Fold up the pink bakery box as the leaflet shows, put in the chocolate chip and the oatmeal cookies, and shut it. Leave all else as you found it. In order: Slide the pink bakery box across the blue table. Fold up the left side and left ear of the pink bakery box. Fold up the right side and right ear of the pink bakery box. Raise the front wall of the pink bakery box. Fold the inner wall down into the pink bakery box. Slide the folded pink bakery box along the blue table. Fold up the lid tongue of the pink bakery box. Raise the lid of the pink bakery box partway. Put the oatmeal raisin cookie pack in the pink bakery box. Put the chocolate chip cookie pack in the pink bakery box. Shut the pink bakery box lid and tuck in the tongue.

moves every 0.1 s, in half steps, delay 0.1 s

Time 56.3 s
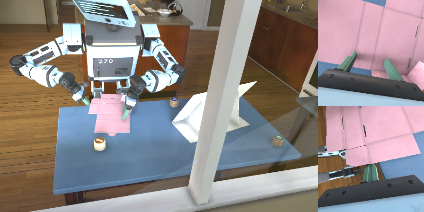C532 R414726596557582506509500400000e309675616 L467719570466594497491500600080e541674625

R504486499
R506484498
R506484498
R506482498
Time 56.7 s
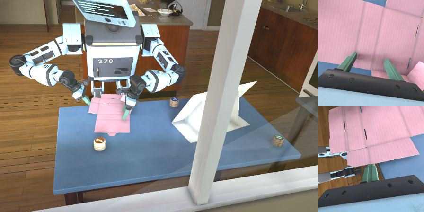C532 R415723596557582506510500400000e309674615 L467719570466594497491500600080e541674625

R508480498
R508478498
R508480498e504492491 L496514501
R510482497e507492488
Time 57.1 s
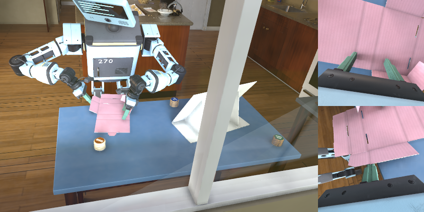C532 R416718596557582506510500400000e310674614 L467719570466594497491500600080e541674625

R512482497
R515482494
R517484493
R517484493 L498514501
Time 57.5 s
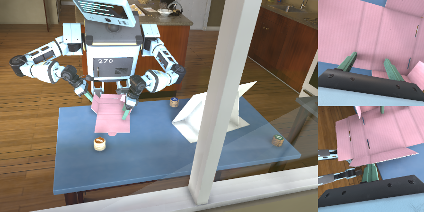C532 R418715596557582506510501400000e312673611 L466719570466594497491500600080e541674625

R519486495
R523490494500500500500
R519492493499500502500
R515496494499500504500
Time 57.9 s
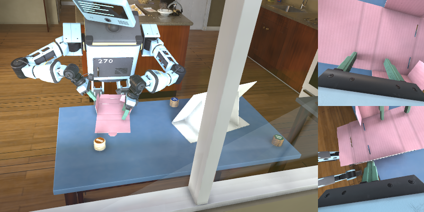C532 R423712595557582506510500400000e316675607 L466719570466594497490500600080e541674625

R512498497500500506500
R510498499500502508500
R508500500500500508500
R508502500500500508500
